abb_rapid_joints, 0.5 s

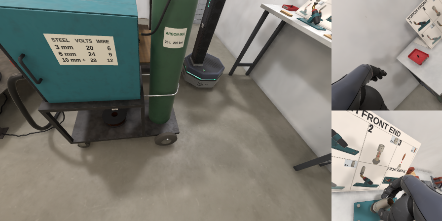R joints -8 45 24 91 -28 -95 7, 573 -321 1056, 0 0 -100, 83 -55 0, 19, tips 15 29 124, 23 63 125, 6 64 125, -10 40 65, -21 39 59. L joints -44 92 51 113 -69 -115 -64, 440 203 1231, 0 0 -100, -99 17 0, 96, tips 15 12 123, 21 -106 124, 4 -106 125, -13 -107 122, -28 -104 102. Torso joints 655. Base. Camera -824 -1504 1193, 17 60 -78, 98 -13 12
T_ROB_R: MoveAbsJ [-7.9,45.4,23.9,91.1,-27.8,-94.9,6.6], vmax, fine, tool0;
T_ROB_R: g_MoveTo 19.0;
T_ROB_R: Set_thumb [15.2,29.5,124.3];
T_ROB_R: Set_index [23.3,63.2,125.3];
T_ROB_R: Set_middle [5.8,63.8,125.3];
T_ROB_R: Set_ring [-10.0,40.4,64.7];
T_ROB_R: Set_little [-21.4,39.3,58.6];
T_ROB_L: MoveAbsJ [-44.2,92.3,50.7,113.1,-68.8,-114.6,-64.4], vmax, fine, tool0;
T_ROB_L: g_MoveTo 96.0;
T_ROB_L: Set_thumb [15.0,12.0,123.1];
T_ROB_L: Set_index [21.1,-105.7,124.2];
T_ROB_L: Set_middle [4.0,-106.2,125.3];
T_ROB_L: Set_ring [-12.5,-106.9,121.5];
T_ROB_L: Set_little [-28.1,-104.4,102.2];
Set_torso [654.9];
Set_base [0.0,0.0,0.0];

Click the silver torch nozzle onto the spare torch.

T_ROB_R: MoveAbsJ [-7.9,44.9,24.0,91.3,-27.6,-94.7,6.7], vmax, fine, tool0;
T_ROB_R: g_MoveTo 3.3;
T_ROB_R: Set_thumb [17.3,52.9,116.1];
T_ROB_R: Set_index [22.3,51.2,121.2];
T_ROB_R: Set_middle [6.0,52.1,119.9];
T_ROB_R: Set_ring [-9.9,40.2,59.0];
T_ROB_R: Set_little [-20.5,39.8,54.9];
Set_base [-0.1,0.0,0.0];
